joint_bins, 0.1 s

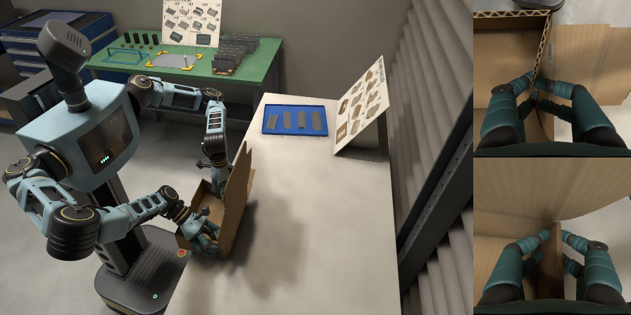R joints 100 24 -128 118 -152 76 12, 518 -91 851, 79 -7 -62, 13 -95 27, 9, tips 19 -10 130, 19 15 130, -19 9 129, -19 -23 130. L joints 58 43 -68 113 -116 97 160, 433 144 837, 7 1 -100, -10 100 0, 0, tips 18 -17 115, 19 -31 134, -19 -25 134, -19 -11 113. Torso joints 644. Base. Camera 816 -522 1687, -33 66 -67, 92 40 -6

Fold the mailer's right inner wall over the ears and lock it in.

128 128 128 128 128 128 128 0 128 127 129 128 130 129 128 130 129 128 125 130 128 128 128 128 128 128 128 0 128 128 128 128 128 128 128 128 128 128 128 128 128 128 128 128
